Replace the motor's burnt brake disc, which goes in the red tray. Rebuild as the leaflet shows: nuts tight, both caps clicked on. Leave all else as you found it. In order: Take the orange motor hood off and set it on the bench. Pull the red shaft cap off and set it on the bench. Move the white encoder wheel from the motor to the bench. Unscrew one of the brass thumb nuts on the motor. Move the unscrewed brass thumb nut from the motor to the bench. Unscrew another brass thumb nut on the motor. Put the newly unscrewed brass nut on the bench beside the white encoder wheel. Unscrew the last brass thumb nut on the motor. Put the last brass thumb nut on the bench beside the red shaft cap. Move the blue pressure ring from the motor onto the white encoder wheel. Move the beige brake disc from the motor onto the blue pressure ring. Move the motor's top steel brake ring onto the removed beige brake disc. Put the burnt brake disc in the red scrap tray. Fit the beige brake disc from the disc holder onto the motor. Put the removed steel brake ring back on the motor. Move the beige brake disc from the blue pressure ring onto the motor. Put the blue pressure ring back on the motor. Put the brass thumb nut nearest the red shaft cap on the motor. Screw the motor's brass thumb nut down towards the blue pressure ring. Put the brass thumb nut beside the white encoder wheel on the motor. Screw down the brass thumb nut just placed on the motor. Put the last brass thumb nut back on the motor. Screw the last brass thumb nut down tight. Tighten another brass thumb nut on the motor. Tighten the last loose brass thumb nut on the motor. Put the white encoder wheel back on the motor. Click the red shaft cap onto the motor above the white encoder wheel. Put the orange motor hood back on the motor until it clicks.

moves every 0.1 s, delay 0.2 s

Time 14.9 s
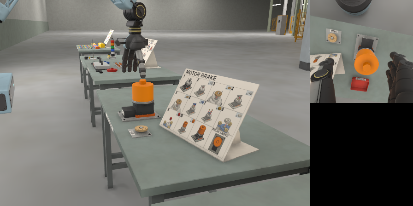C516 R476557587500600500459500591152t500408676i530590678m500590678r470590678e405424522

hold
B505500500
B518500500
B532500499
B539500499
B533500499
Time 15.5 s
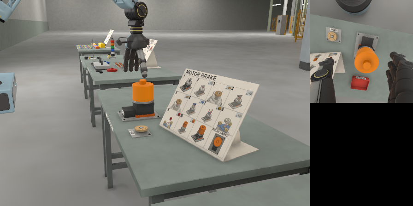C516 R480557589500600500459500591152t500408676i530590678m500590678r470590678e407424523

B518500500
hold
hold
hold
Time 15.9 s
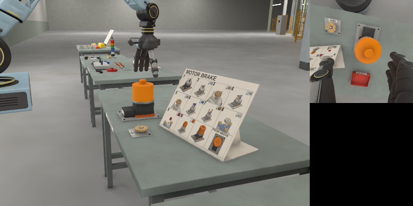C516 R490557593500600500460500591152t500408676i530590678m500590678r470590678e419424528

hold
Ri500502499r500502499
Ri500510495r500510495
Ri500520490r500520490
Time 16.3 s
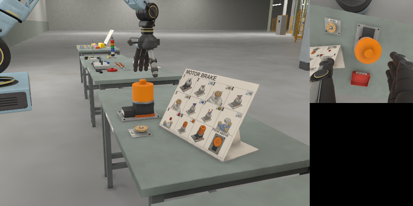C516 R490557593500600500460500591152t500408676i530590678m500590678r470590678e419424528

Ri500523487r500523487
Ri500524484r500524484
hold
Ri500510492r500510492
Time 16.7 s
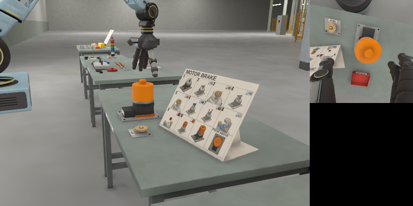C516 R490557593500600500460500591152t500407676i530611667m500590678r470611667e419424528

hold
hold
R494504502500502500500t500503500m500497500
R488510504500505500500t500507500m500494500
R485514505500507500500t500509500m500491500
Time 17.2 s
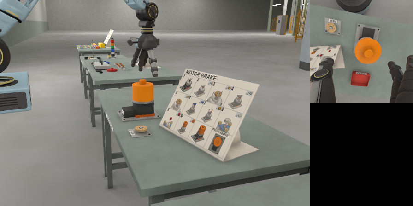C516 R490557593500600500460500591152t500407676i530624658m500590678r470624658e419424528

R486516504500508500500t500510500m500490500
R490516503500506500500t500510499m500490499
R493515502500504500500t500509499m500490499
R496509501500502500500t500507500m500490500
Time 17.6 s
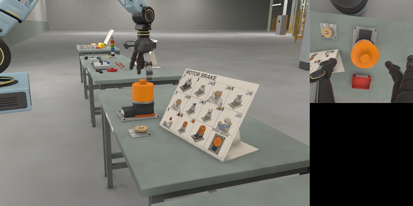C516 R485563595500600500469500595137t500418676i530624657m500579679r470624657e418425531

Rt500506500m500489500
Rt500506500m500489500
Rt500507500m500488500
Rt500508500m500489500
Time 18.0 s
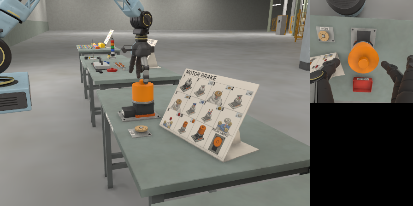C516 R483566596500600500472500596118t500426676i530624657m500567678r470624657e418425532

R500500500t500508499m500488500
Rt500509499m500488498
Rt500509500m500488493
Rt500509500m500489488
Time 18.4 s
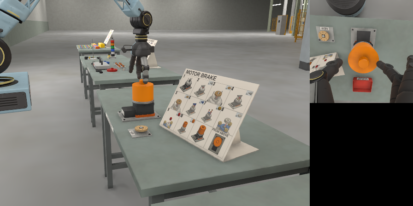C516 R483566596500600500472500596096t500434676i530624657m500554678r470624657e418425532

Rt500510500m500490485
Rt500510500m500490489
Rt500510497m500496494
Rt500510492m500496498
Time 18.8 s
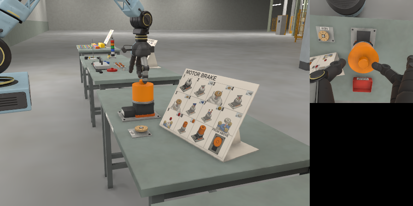C516 R483566596500600500472500596070t500444676i530624657m500538666r470624657e418425532

Rt500511486
Rt500511485
Rt500510489
Rt500507499i500498502m500490496r500498502
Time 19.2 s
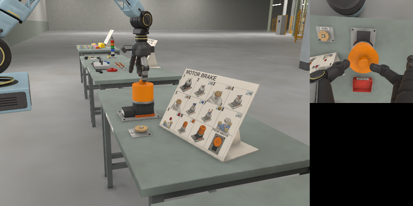C516 R483566596500600500472500596051t500457669i530624657m500532660r470624657e418425532

Rt500495504i500501499m500499500r500501499
Rt500497499
R500500501t500500497i500501499m500505502r500501499
R502500505t500504497
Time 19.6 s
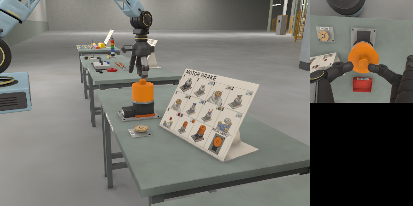C516 R483566596500600500472500596036t500466661i530624658m500526658r470624658e418425532

R503500508t500506498i500497503m500490496r500497503
R503500507t500499500i500500499m500501500r500500499
Rt500501500
Ri500501499r500501499
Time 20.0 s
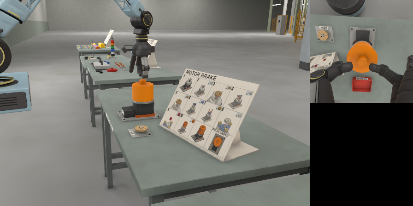C516 R484566597500600500472500596038t500467658i530624657m500529659r470624657e419426533

R500500499m500502501
R500501499i500503497r500503497
R500507500i500504497r500504497
R500514500
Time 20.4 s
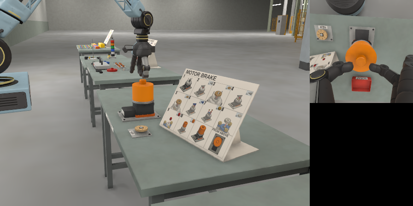C516 R484566598500600500472500596040t500467658i530622659m500530660r470622659e419426533

R501516500i500503497r500503497
R501514499
R500507499
hold
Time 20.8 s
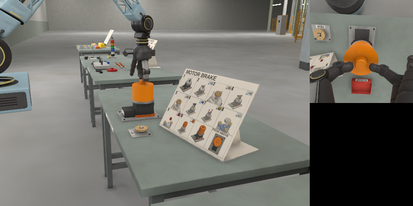C516 R484571598500600499471500596039t500467658i530625657m500530660r470625657e421428535

hold
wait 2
R501501500t500504500m500496500
Rt500505500m500495500
Rt500505500m500495500
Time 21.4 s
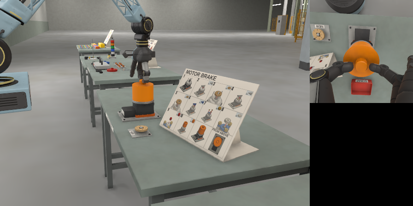C516 R484573598500600500472500596039t500467658i530625657m500530660r470625657e422429535

Rt500504500m500495500
Rt500498500m500499500
Rt500505497i500496503m500488494r500496503
Rt500513493i500493506m500476487r500493506
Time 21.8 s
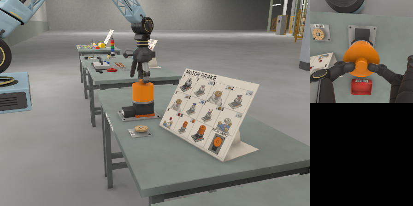C516 R485573598500600500472500596031t500472658i530625657m500526661r470625657e422429535

Rt500519490i500493506m500469481r500493506
Ri500492506m500471482r500492506
Rt500520491i500492506m500469482r500492506
Ri500492506r500492506
Ri500492505r500492505
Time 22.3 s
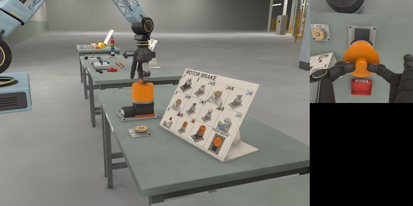C516 R485573598500600499472500596027t500473657i530617663m500523659r470617663e422429535

Rt500519490i500492505r500492505
Ri500492505r500492505
Ri500492505r500492505
Ri500492504r500492504
